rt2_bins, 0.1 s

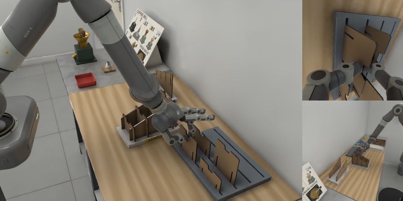R 670 54 95, 53 -1 -85, 81 32 50, 0, tips 0 6 167, 30 126 155, 0 25 177, -30 126 156. Camera 415 -767 825, 13 83 -55, 99 -16 -1

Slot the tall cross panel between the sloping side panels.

0 128 128 128 128 128 128 255 128 128 128 128 128 128 128 128 128 128 128 128
